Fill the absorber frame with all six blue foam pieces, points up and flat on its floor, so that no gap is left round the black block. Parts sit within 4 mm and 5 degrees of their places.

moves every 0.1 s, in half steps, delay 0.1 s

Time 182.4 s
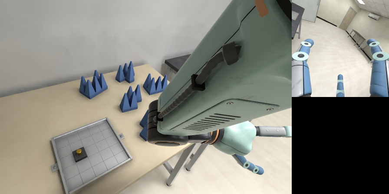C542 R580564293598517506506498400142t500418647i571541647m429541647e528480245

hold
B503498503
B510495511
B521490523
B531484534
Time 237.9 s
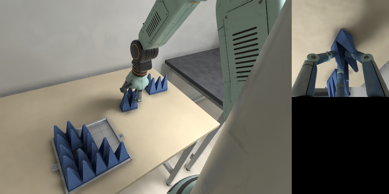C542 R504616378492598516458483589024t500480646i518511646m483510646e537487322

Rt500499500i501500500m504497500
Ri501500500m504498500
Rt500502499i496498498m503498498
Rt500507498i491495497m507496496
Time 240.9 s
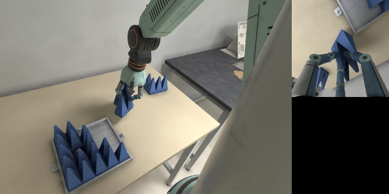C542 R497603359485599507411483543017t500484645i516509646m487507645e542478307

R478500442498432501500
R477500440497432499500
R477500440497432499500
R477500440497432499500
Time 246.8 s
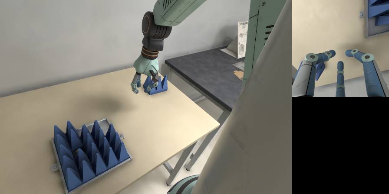C542 R514597376492600501405493531031t500477646i521512646m480512646e545481315

R563502610499566494500
R565502609497566493500
R560506604498560495500
R554514594500550496500
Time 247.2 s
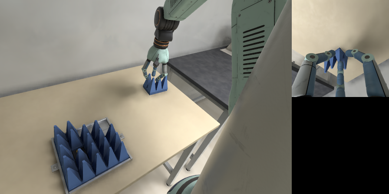C542 R528597400497600500431498573031t500477646i521512646m480512646e547490330

R546520578500540496500
R530524552498524496500
R514518527501512497500
R504508509502506499500
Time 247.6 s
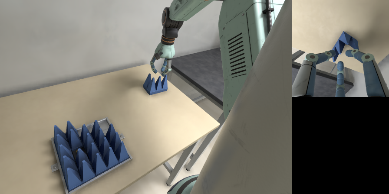C542 R536601414500600499452501588031t500477646i521512646m480512646e549498340

R500502500
hold
hold
hold
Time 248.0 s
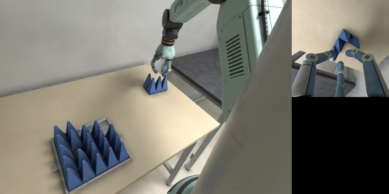C542 R536602415500600500453500588031t500477646i521512646m480512646e549498340

R499514498
R498528496
R499540498
R500544500
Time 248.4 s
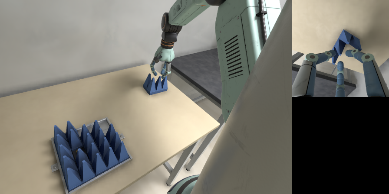C542 R536607415500600500453500588031t500477646i521512646m480512646e548500342

R500544500
R500536500
R500526500
R500516500
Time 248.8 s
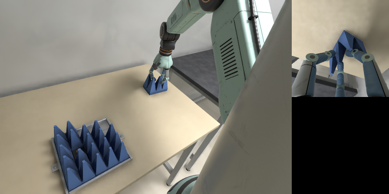C542 R536615415500600500453500588031t500477646i521512646m480512646e548503345

R500506500501500502500
hold
hold
R500500500t500504500i496498500m503498500
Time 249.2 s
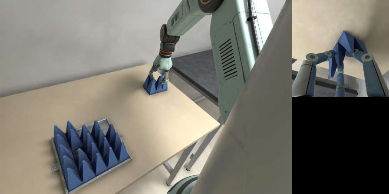C542 R536616415499600500453500588031t500477646i521512646m480512646e548504345

hold
Rt500504500i496498500
Rt500504500i496498500m503498500
Rt500504500i496497500m503498500
Rt500499500i501500500m503498500
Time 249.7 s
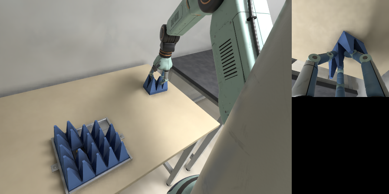C542 R536616415499600500453500588022t500481647i517510647m484510647e548504345

Rt500502499i497498498m502499499
Rt500505498i493496496m506497497
Ri493496497m504497497
Rm504497498
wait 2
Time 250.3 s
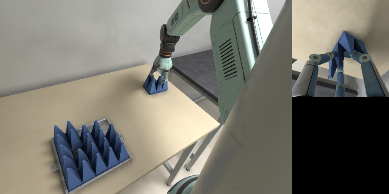C542 R536616415499600500453500588020t500482646i516509646m484509646e548504345

R500492500t500507497i490494496m509495496
R500482500t500511494i485491492m514492492
R500468500t500512494i484491491m515492492
R500456500
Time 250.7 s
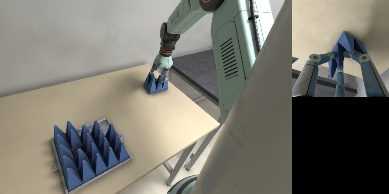C542 R536612415499600500453500588018t500484645i515509646m485509646e548502343

R500452500
R500458500
R500472500
R500482500
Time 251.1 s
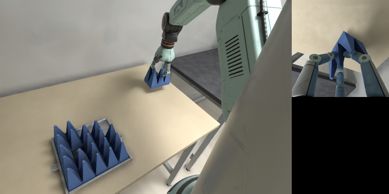C542 R536603414499600500453499588018t500484645i515509646m485508646e549498340

hold
hold
hold
R493488494500494500500
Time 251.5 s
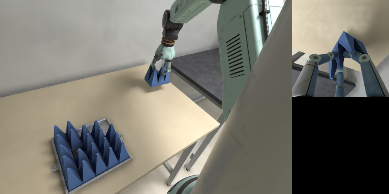C542 R536602414499600500453500588018t500484645i515509646m485508646e549498340

R485478487500484500500
R474478472500470500500
R462486460500458500500
R454494451500444500500
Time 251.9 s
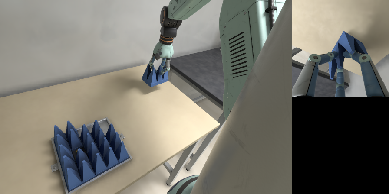C542 R531598409499600500435499576018t500484645i515509646m485508646e547494335

R450498448498434501500m516493492
R449498446498430501500t500512494i482490490m518492490
R449500446498428501500t500514493i480489488m520491488
R449500446498428501500t500516492i478488486m521490487
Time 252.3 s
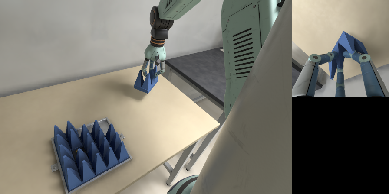C542 R520598397499600499406499533018t500484645i515509646m485508645e543489328

R448500444500428500500
R448500444500426500500
R449498446498428501500m521489487
R448500449498430501500
